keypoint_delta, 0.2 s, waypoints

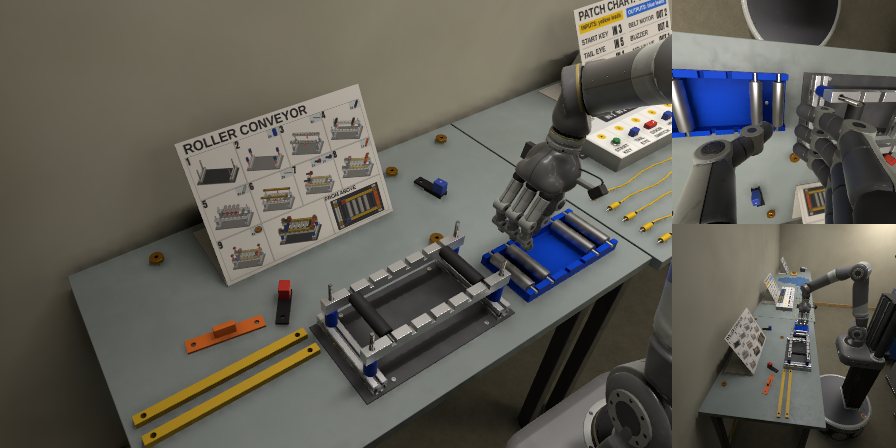R 351 702 753, -16 98 -11, -83 -20 -53, 28, tips 0 -27 176, 30 24 179, 0 25 178, -30 25 178. Base. Camera 1635, -1 67 74, 100 1 0

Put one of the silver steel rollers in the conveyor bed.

R526530513504501504497500499t500500500i500500500m500500500r500500500 B500500500
